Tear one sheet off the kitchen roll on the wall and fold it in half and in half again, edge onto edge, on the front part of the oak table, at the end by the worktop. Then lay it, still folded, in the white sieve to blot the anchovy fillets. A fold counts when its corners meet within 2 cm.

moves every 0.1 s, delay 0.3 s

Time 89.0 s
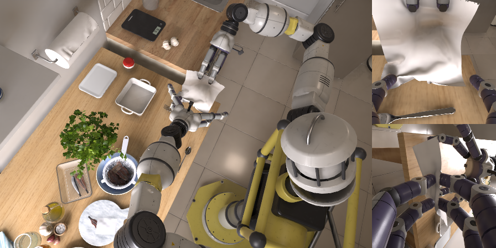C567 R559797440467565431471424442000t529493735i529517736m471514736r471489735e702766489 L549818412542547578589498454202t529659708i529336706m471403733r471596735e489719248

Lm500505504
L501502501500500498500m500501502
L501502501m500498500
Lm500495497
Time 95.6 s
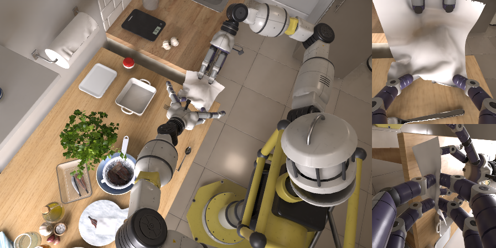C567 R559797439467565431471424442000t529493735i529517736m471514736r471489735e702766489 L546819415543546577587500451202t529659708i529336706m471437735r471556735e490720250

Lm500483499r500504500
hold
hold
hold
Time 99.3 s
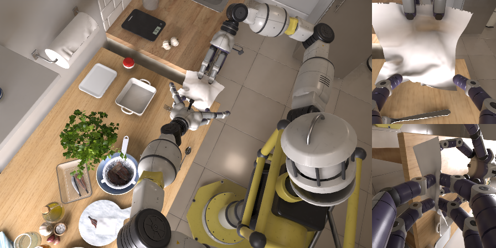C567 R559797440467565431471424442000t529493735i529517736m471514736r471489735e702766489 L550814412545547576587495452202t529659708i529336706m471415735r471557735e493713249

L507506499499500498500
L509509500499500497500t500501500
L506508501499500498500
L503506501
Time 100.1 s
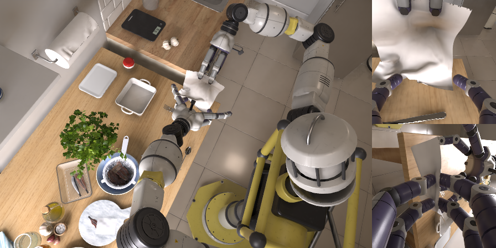C567 R559797439467565431471424442000t529493735i529517736m471514736r471489735e702766489 L554817412546547576587493452202t529659708i529336706m471415735r471557735e492717250

Lt500501500m500497500
Lm500496500
hold
hold
Lm500495500
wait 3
R503495503501500499500
R505489506503500499500
R506487507503500498500
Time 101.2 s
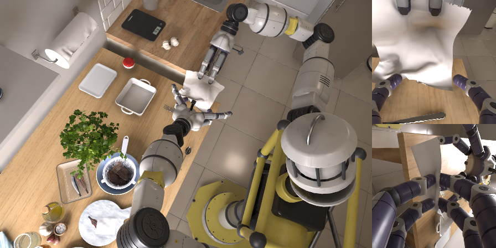C567 R559797439467565431471424442000t529493735i529517736m471514736r471489735e702766489 L554817412545547576587493452202t529659708i529336706m471414735r471557735e492717250

R505490506503500498500
R503494504 Lm500497501
hold
Lm500497500
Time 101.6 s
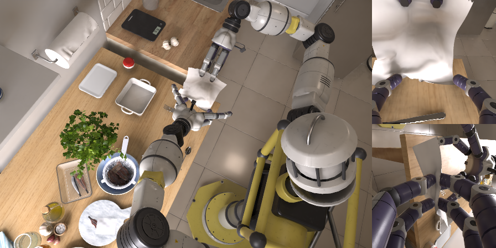C567 R561793442467567434470426440000t529493735i529517736m471514736r471489735e702765489 L554817412545547576587493452202t529659708i529336706m471414735r471557735e492717250

hold
Lm500497499
Lm500497498
R501499501 Lm500498498
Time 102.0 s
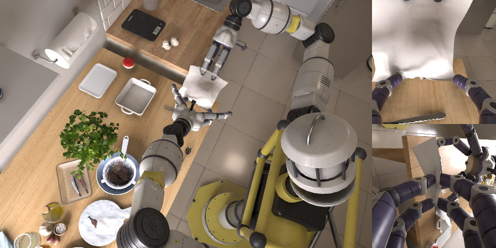C567 R561792442468569435469427439000t529493735i529517736m471514736r471489735e702765490 L554817412545547576588493452202t529659708i529336706m471414735r471557735e492717250

R501497502
R502496503501500499500 Lm500498501
R502496503 Lm500499502
R502496503 Lm500502503
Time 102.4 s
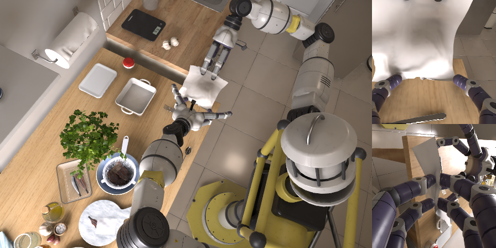C567 R561792443468569435469427439000t529493735i529517736m471514736r471489735e702765490 L554817412546547576587493452202t529659708i529336706m471414733r471557735e492717251

R502496503501500500500 Lm500502503
R502496503
R502496502501500499500 Lm500500501
R503496502 L501504500m500499499
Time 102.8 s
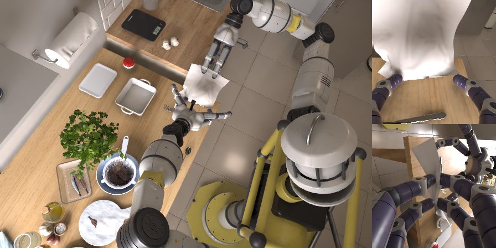C567 R562790444468570436469428438000t529493735i529517736m471514736r471489735e702765490 L554817412545547576587493452202t529659708i529336706m471415735r471557735e492717250

R502496503 Lm500497497
R502497502 Lm500494496
Lm500494496
Lm500496498
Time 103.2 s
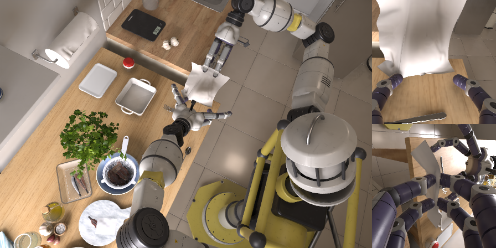C567 R563788445469571437468429437000t529493735i529517736m471514736r471489735e702764490 L554817412545547576587494452202t529659708i529336706m471415736r471557735e491717250

Lm500498500
Lm500502503
Lm500506504
Lm500506504
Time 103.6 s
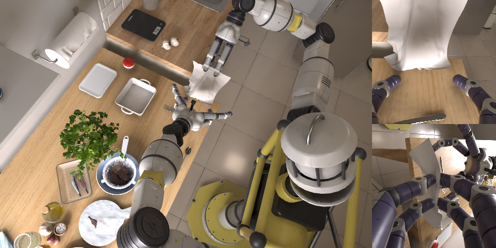C567 R564787445469571437468429437000t529493735i529517736m471514736r471489735e702765490 L554817412546547575587493451202t529659708i529336706m471412732r471557735e491717251

Lm500506504
Lm500505502
Lm500503500
Lm500501498
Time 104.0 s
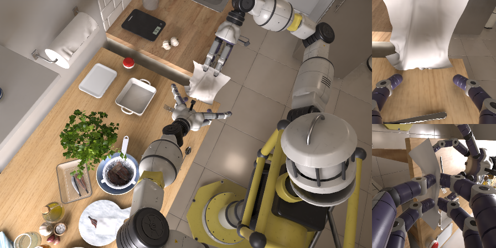C567 R564787445469571436468429437000t529493735i529517736m471514736r471489735e702765490 L553817412545547576587494452202t529659708i529336706m471415736r471557735e491717250

Lm500496497
Lm500495496
hold
hold
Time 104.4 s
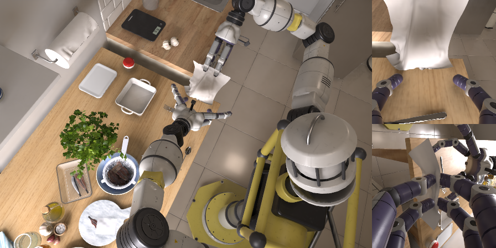C567 R564787445469571436468429437000t529493735i529517736m471514736r471489735e702765490 L553817412545547576588494452202t529659708i529336706m471415736r471557735e491717250

Lm500499501
Lm500504503
Lm500506504
Lm500506504
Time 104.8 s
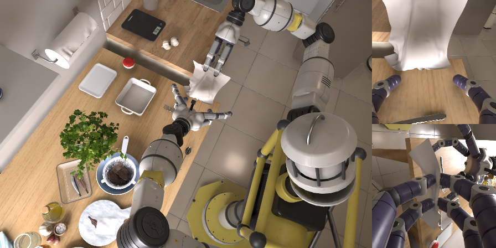C567 R564787445469571436468429437000t529493735i529517736m471514736r471489735e702765490 L554817412546547576587493451202t529659708i529336706m471412732r471557735e491717251

Lm500506503
Lm500504502
Lm500503500
Lm500501498
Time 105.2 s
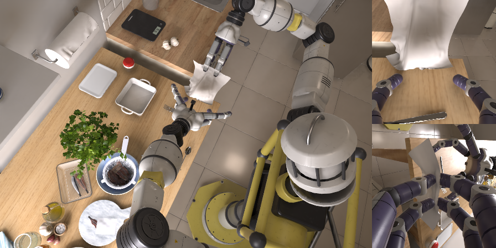C567 R564787445469571436468429437000t529493735i529517736m471514736r471489735e702764490 L553817412545547576587494452202t529659708i529336706m471416736r471557735e491717250

Lm500497497
Lm500496497
Lm500497497
Lm500498499
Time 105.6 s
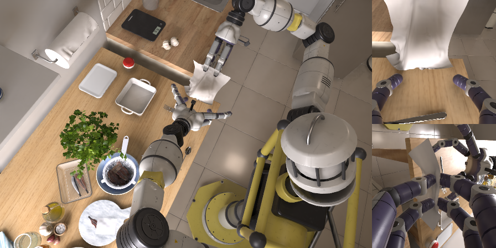C567 R564787445469571436468429437000t529493735i529517736m471514736r471489735e702765490 L553817412545547576588494452202t529659708i529336706m471415736r471557735e491717250

Lm500499501
Lm500504503
Lm500506504
Lm500506504
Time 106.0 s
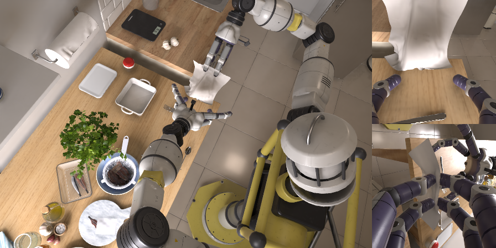C567 R564787445469571436468429437000t529493735i529517736m471514736r471489735e702765490 L554817412546547576587493451202t529659708i529336706m471413732r471557735e492717251

Lm500505503
hold
Lm500502500
Lm500500498
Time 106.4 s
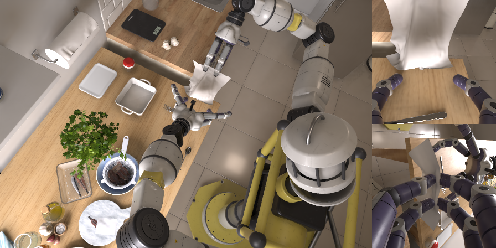C567 R564787445469571436468429437000t529493735i529517736m471514736r471489735e702764490 L553817412545547576587494452202t529659708i529336706m471416736r471557735e491717250

Lm500495496
Lm500494496
Lm500495497
Lm500497499
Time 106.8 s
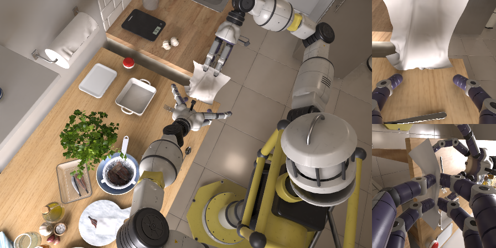C567 R564787445469571436468429437000t529493735i529517736m471514736r471489735e702765490 L554817412545547576588494452202t529659708i529336706m471415736r471557735e491717250

Lm500499502
Lm500505504
Lm500506504
Lm500506504
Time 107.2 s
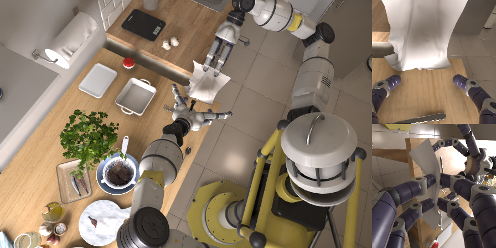C567 R564787445469571436468429437000t529493735i529517736m471514736r471489735e702765490 L554817412546547576587493451202t529659708i529336706m471412732r471557735e492717251

hold
Lm500503501
Lm500502498
Lm500496497
